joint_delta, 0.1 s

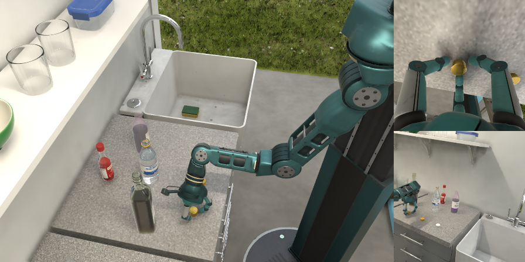R joints 42 17 77 38 -83 106, 439 -228 17, 0 0 -100, -85 -53 0, 43, tips 0 -30 152, 26 15 152, -26 15 152. Torso joints 813. Camera 798 384 1120, -37 -60 -71, -85 53 -1

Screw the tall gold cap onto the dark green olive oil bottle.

R500499501500500500492t500504500i496498500m504498500
